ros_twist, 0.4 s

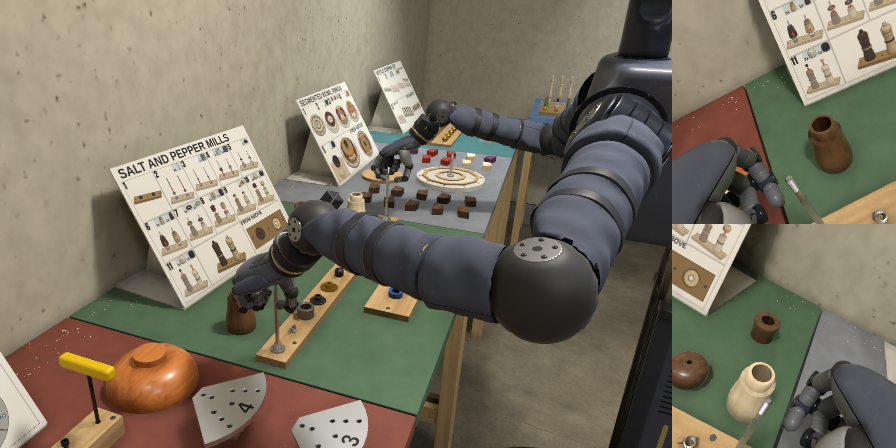R 553 -304 108, -1 24 -97, 100 5 0, 9, tips 17 30 107, 18 65 108, 6 43 74, -10 40 66, -21 39 60. L 519 372 108, 1 -24 -97, -100 -5 0, 10, tips 17 -29 107, 18 -64 108, 6 -43 74, -10 -40 66, -22 -39 60. Base. Camera 120 1014 579, 38 -84 -39, -91 -41 2

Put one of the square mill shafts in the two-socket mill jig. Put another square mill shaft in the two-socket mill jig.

right_twist: {linear: {x: -0.006, y: 0.057, z: -0.008}, angular: {x: 0.00, y: 0.00, z: 0.00}}
right_gripper: {position: 0.009}
right_thumb: {thumb_x: 0.000, thumb_y: 0.000, thumb_z: 0.000}
right_index: {index_x: 0.000, index_y: 0.000, index_z: 0.000}
right_middle: {middle_x: 0.000, middle_y: 0.000, middle_z: 0.000}
right_ring: {ring_x: 0.000, ring_y: 0.000, ring_z: 0.000}
right_little: {little_x: 0.000, little_y: 0.000, little_z: 0.000}
left_twist: {linear: {x: 0.004, y: -0.047, z: -0.004}, angular: {x: 0.00, y: 0.00, z: 0.00}}
left_gripper: {position: 0.010}
left_thumb: {thumb_x: 0.000, thumb_y: 0.000, thumb_z: 0.000}
left_index: {index_x: 0.000, index_y: 0.000, index_z: 0.000}
left_middle: {middle_x: 0.000, middle_y: 0.000, middle_z: 0.000}
left_ring: {ring_x: 0.000, ring_y: 0.000, ring_z: 0.000}
left_little: {little_x: 0.000, little_y: 0.000, little_z: 0.000}
cmd_vel: {linear: {x: 0.000, y: 0.000}, angular: {z: 0.000}}
